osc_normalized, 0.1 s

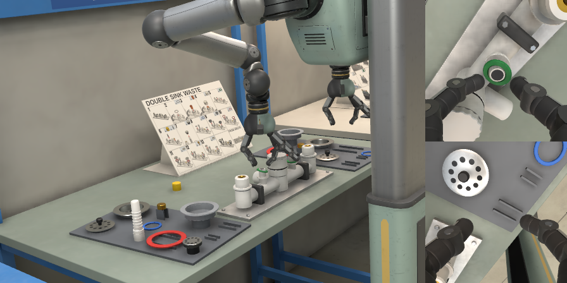R 268 -361 153, 0 0 -100, -82 -57 0, 46, tips 0 -32 145, 23 102 129, 0 31 147, -23 101 131. L 286 77 127, 0 0 -100, 83 56 0, 25, tips 0 23 145, 23 -101 131, 0 -19 146, -23 -101 131. Base. Camera -762 1426 641, 65 -71 -25, -75 -66 -9

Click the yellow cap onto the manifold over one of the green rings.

[0.000, 0.000, 0.000, 0.000, 0.000, 0.000, 0.26, 0.000, 0.000, 0.000, 0.000, 0.000, 0.000, 0.000, 0.000, 0.000, 0.000, 0.000, 0.000, 0.000, 0.000, 0.000, 0.000, 0.000, 0.000, 0.62, 0.000, 0.011, -0.001, 0.000, 0.000, 0.000, 0.000, 0.000, 0.000, 0.000, 0.000, 0.000, 0.000, 0.000, 0.000]
